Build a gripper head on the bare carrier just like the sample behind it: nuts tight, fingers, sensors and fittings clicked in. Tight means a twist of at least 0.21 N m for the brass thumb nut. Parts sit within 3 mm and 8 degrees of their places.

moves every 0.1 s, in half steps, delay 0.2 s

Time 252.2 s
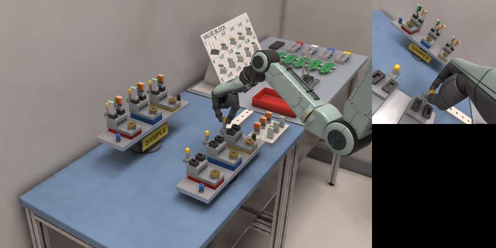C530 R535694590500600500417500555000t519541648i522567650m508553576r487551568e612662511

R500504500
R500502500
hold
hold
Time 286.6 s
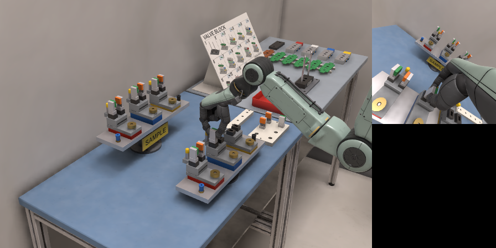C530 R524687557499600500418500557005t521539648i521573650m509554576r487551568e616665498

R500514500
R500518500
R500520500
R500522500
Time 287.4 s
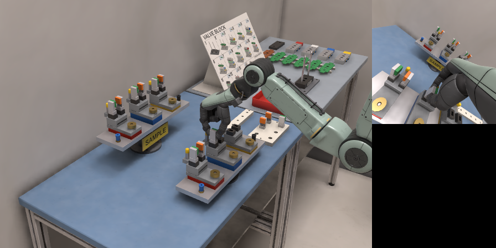C530 R524688557499600500418499557005t521539648i521573649m509554575r487551568e616665497

hold
hold
hold
hold
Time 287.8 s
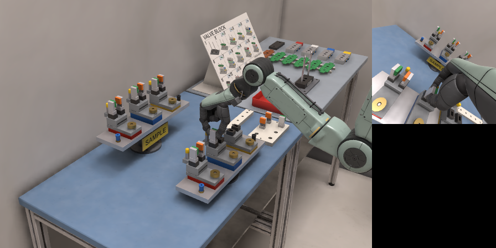C530 R524688557499600500418499557005t521539648i521573649m509554575r487551568e616665497

R500502500499500498500t501519494i503482494
Rt500501500i500500501
R500500500t500499500i500501500
hold
R501500502t500500499i500500499
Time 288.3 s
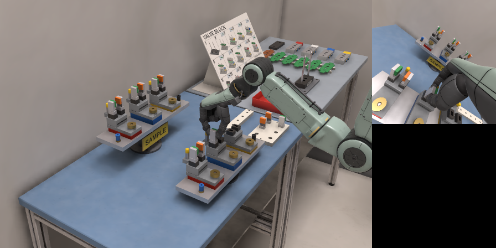C530 R524688557500600500418500557007t520538649i521574650m509554575r487551568e616665497

R501494502t500499500
R500478500t500495500i499504500m500500501r500500501
R502464504t500493500i499506500m500500502r500498506
R517466525t499495500i499507500m500499508r500499506
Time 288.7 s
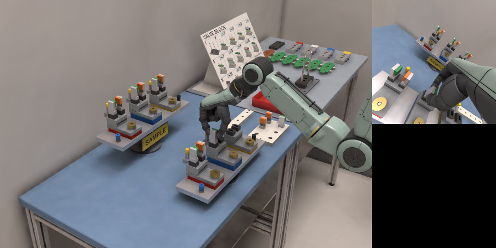C530 R525687557500600500418500557010t520536648i521576650m509554575r487551568e616665498

R537476550t499499500i499503500m500499506r500499506
R556494577i500499500m499498509r500499506
R570512595i500498500m499500506r500499505
R576522603m499500506r500499504
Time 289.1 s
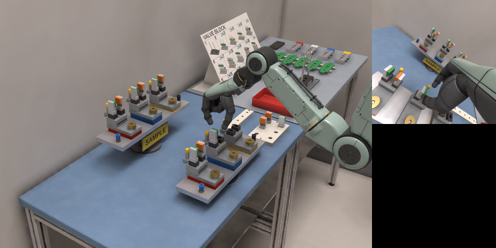C530 R529680562500600500418500557018t520530649i520582650m509553582r487550574e614664501

R576526603502498499500m500500503
R573530602m500501502
R572532600r500500501
R574534599m500501501
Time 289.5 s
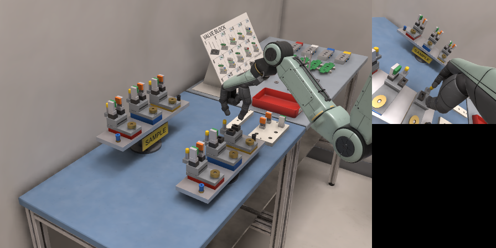C530 R544684584500600499417500556016t519531649i520581650m508552588r487549579e616663507

R574538599
R571542598502500499500
R569546595
R561550583
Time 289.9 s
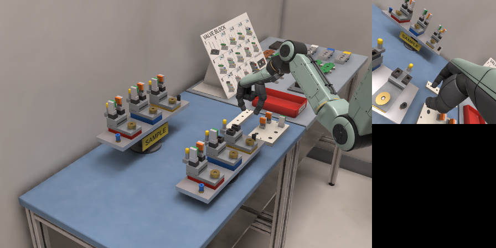C530 R561692606500600499417500556016t519531649i520581650m508552589r487549580e618661517

R548554567502500499500
R530558541
R512558519
R502548504
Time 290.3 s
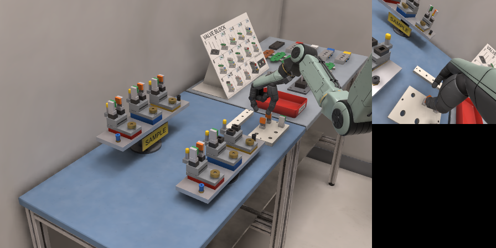C530 R574703625500600499417500555016t519531649i520581650m508552589r487549580e620657529

R499536498
R498520496
hold
hold
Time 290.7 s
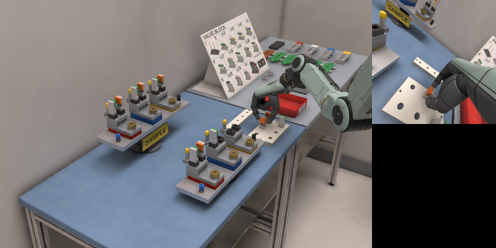C530 R576714627500600499417500556016t519531649i520581650m508552589r487549580e621656530

hold
R496500502t500503500i500498500
R496500502500502500500t500507500i501494500
R496500502t500510500i501491500
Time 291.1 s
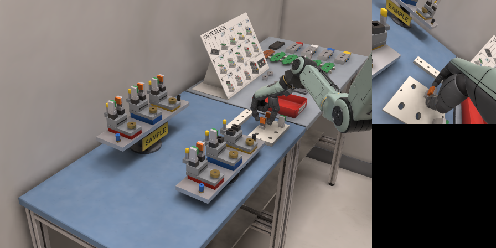C530 R576715627500600500417500556016t519531649i520581650m508552589r487549580e621657530

R500502500500502500500t500504500i501494500
Rt500504499i500496499m500500499r500500499
Rt501510497i501491497m500500496r500500496
Rt502517494i502485494
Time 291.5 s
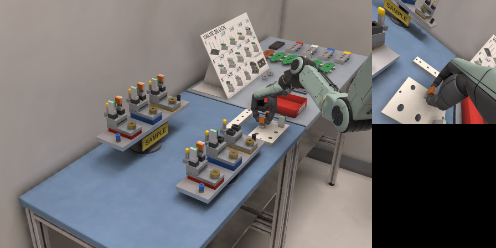C530 R576715627500600500418500557008t519537649i521575650m508553589r487549580e620657530

R500496500m500500496r500500496
R500482500t502518495i503484495m500500496r500500497
R499464498m500500496r500500497
R495440496m500500496r500500497
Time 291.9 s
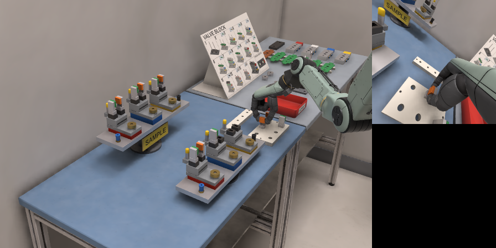C530 R576714627500600500418500557006t520539648i521574649m508553585r487549575e620657530

R491424487m500500496r500501497
R476414467
R458414445t502516495m500500497r500501497
R444424428m500500497r500501497
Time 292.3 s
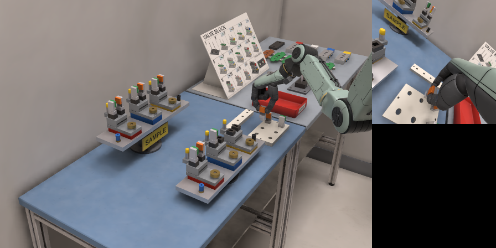C530 R574700625500600500418500557005t520540648i522575650m508553580r487549572e620657529

R438438415498498501500
R433452406m500501498r500501498
R430462404
R427472403497498499500
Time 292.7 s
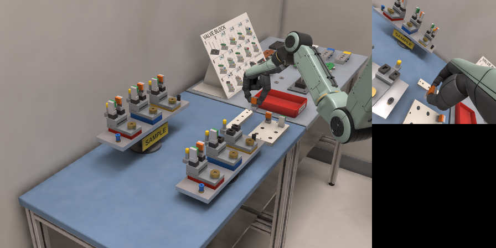C530 R562685609500600501418499557005t520539648i522575650m508553577r487550568e617660522

R427480403
R429486402
R430490404
R437496413
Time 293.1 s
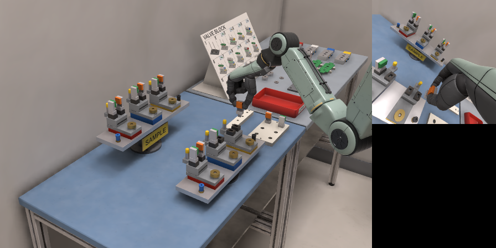C530 R546679588500600500417500556006t520539648i522575650m508554576r487551567e615662512

R445502425
R454508438
R466512452
R481518472
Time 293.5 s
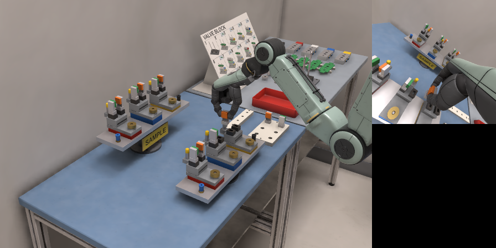C530 R533679569501600500417500556006t520539648i522575650m508554576r487551567e614663504

R492522489
R499514498
hold
hold
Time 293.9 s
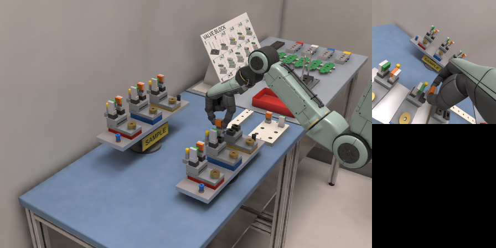C530 R529683564500600500417500556006t520539648i522575650m508554576r487551567e614664501

hold
hold
R499502498500506500500
R501504497501512502500
R501504497
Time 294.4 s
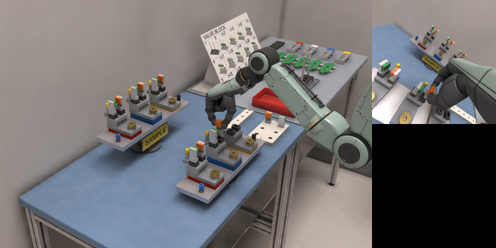C530 R529683564500600500417500556006t520539648i522575650m508554576r487551567e615664501

R500504500
R499504503
R500506504
R499506503
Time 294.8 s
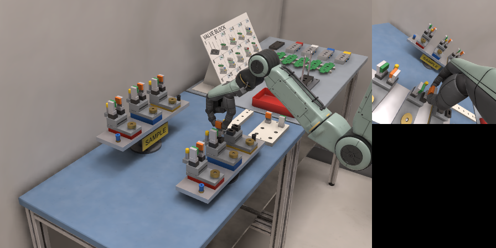C530 R529684564499600500420499560006t520539648i522575650m508554576r487551567e616664499

R500506500
R501508497
R501512497t503516495r500501500
R500510500
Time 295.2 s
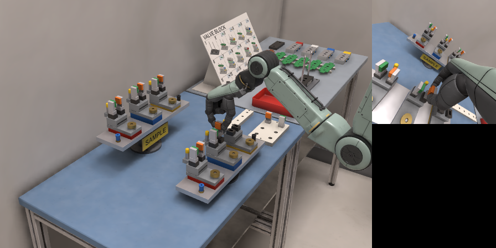C530 R529685564499600500420499560006t520539648i522575650m508554576r487551567e616664499

R500506500
R500502500
hold
hold
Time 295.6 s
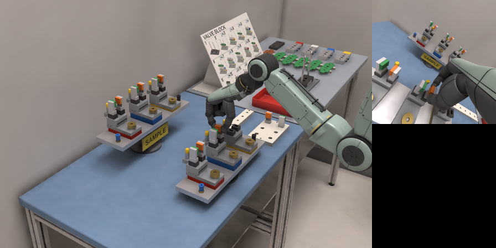C530 R529687564499600500420500560006t520539648i522575650m508554576r487552567e617665499

Rt504525490i504475490m500500501
R500502500t505533486i505467486
Rt505534486i505466485
R500502500m500500499
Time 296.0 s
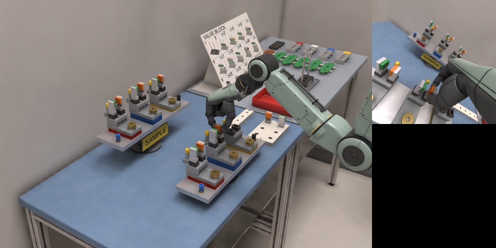C530 R529687564499600500420499560005t520540648i522575650m508554576r487552567e617665499

R498504501
R500506500
R500508500
R500510500
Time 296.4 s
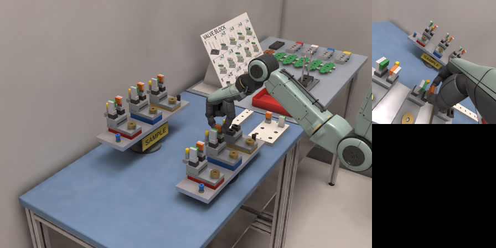C530 R529687564499600500420499560005t520540648i523574650m508554576r487552567e617665499

R500512500
R499514498t507534485
R500516500
R500518500
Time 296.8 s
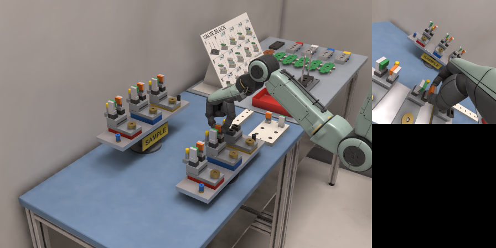C530 R529687564499600500420499560005t520540648i523574650m508554576r487552567e617665498

R500522500
R497522499
R497524499t504535485
R496502502
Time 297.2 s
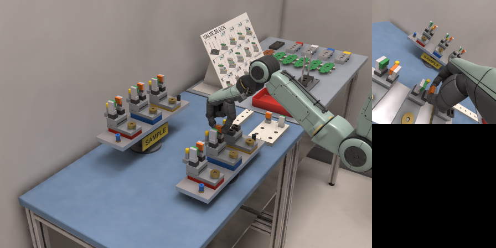C530 R530688564498600501420498560005t520539648i523573650m508554576r487552567e617665498

hold
hold
hold
hold
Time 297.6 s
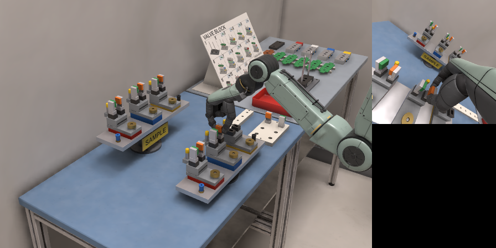C530 R529688564499600500420499560006t519538648i523572649m508554576r487552567e617665499

hold
R499504498499500498500t502519494i502483494
R499502498t500501500i500500501
Rt500499500i500501500
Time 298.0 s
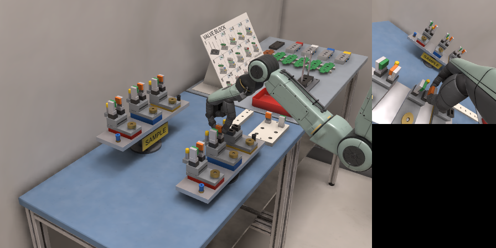C530 R530688564499600500420499560006t519539648i523573649m508554576r487552567e617665499

R499500498
Rt500500499i500500499
R500496500t501499500i500500499
R500482500t501495500i500504500m500500501r500500501
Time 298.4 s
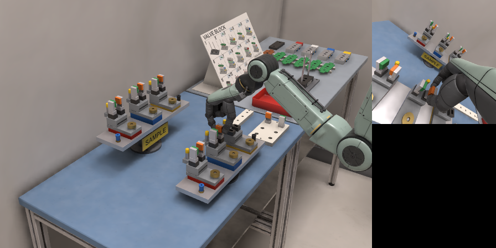C530 R529687564500600500420500560009t519536649i523575650m508554576r487552567e617665499

R502466504t501493500i499506500m500499506r500498505
R518464518t500496500i498506500m500498509r500499506
R537472537i498502500m500498509r500499506
R558490560500498500500m500500507r500499506
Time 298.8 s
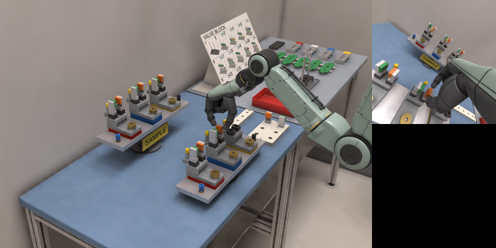C530 R530683565500600500420500560016t520531648i522580650m508553579r487551570e615664500

R575508578m500501505r500498505
R583518585m500500503r500498505
R583520585502498499500m500500502
R582524584
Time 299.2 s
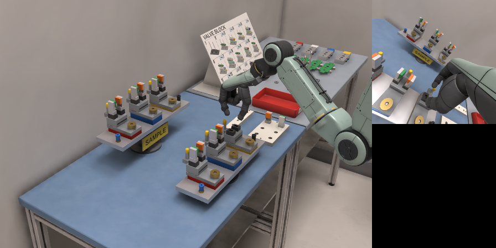C530 R544682579499600500420500559017t520531648i520581650m508552588r487549578e617664503

R582526584501498497500
R585528585499498498500
R585530585500498500500
R582534584502498499500
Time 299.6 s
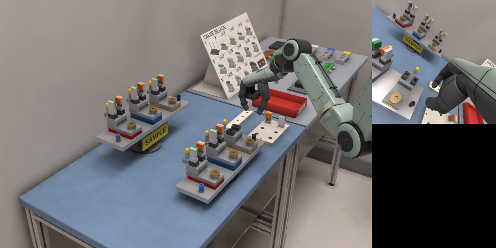C530 R562687598500600500418500558016t520531648i520581650m508552589r487548580e619663510

R579536583
R577538579502498499500
R575542574
R565548565
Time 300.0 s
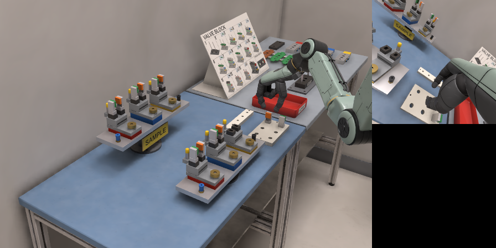C530 R580695616500600499417500556016t520531648i520581650m508552589r487548580e622660520

R552552552502500499500
R529554530
R510554511
R500544500
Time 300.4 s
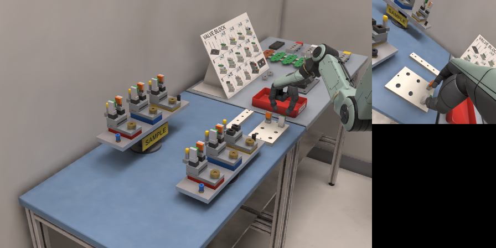C530 R594706629499600499417500556016t519531648i520581650m508552589r487548580e626657531

R499532498502500499500
R499516498
R499506498
hold
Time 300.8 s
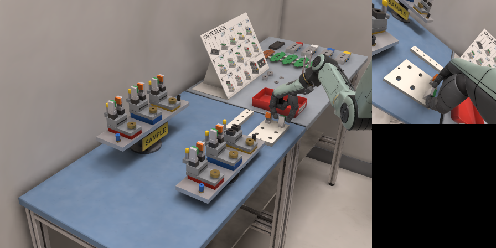C530 R594714630500600500417500555016t519531648i520581650m508552589r487548580e627656532

hold
R500500500500498500500t500501500
Rt500505500i500496500
Rt500508500i501493500
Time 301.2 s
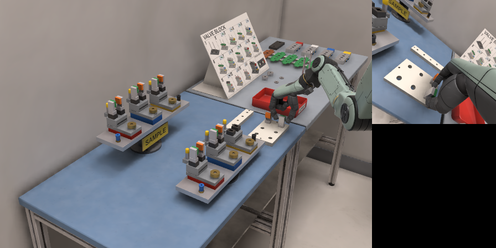C530 R594715630500600500417500555016t519531648i520581650m508552589r487548580e627656531

R500502500t500510500i501490500
Rt500501500i500499500
Rt501506498i501495498m500500498r500500498
R500500500t502513496i502489496m500500496r500500496
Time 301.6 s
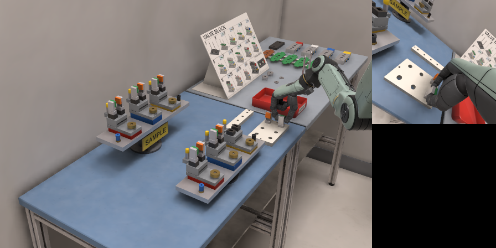C530 R594715630500600500416500555007t519537649i521575650m508552589r487548580e627656532

R500496500t502516495i502485495
R502480499m500500496r500500496
R499464498t501516495i502484495m500500496r500500497
R486448487m500500496r500500497
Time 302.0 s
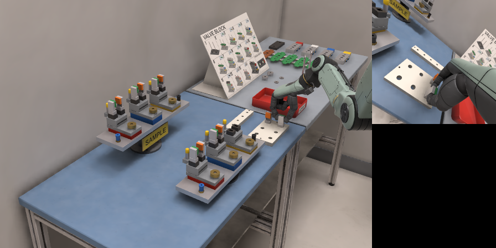C530 R594714630500600500416500555006t520539648i521574649m508552586r487548576e627656532

R469438471m500500496r500501497
R446438452499500498500
R427442434m500500496r500501497
R417450426
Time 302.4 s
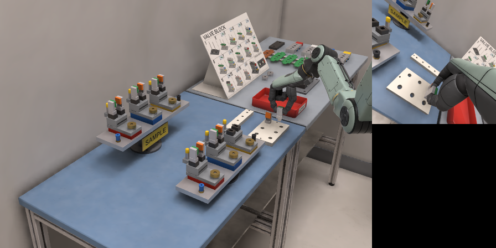C530 R590702626500600501416499555005t519539648i521574649m508552581r487549572e626657529

R414456421t502515495m500501497r500501497
R413460419498500501500
R412464422
R412468422m500501499r500502499
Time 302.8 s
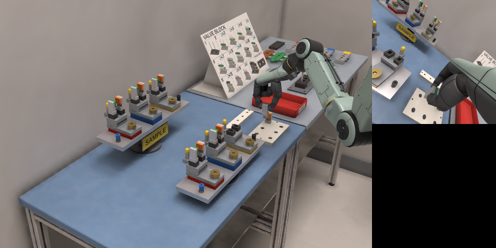C530 R572691609501600501417500555006t519539648i521574649m509553577r487550569e621661519

R414472421
R422476428
R431484437498500501500
R442492449
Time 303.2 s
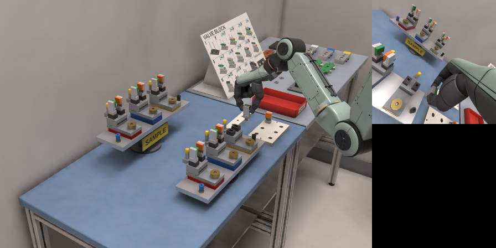C530 R553685592501600501417500555006t519539648i521574649m509554576r487552568e617663511

R455498460
R474510475
R490518489
R498514496
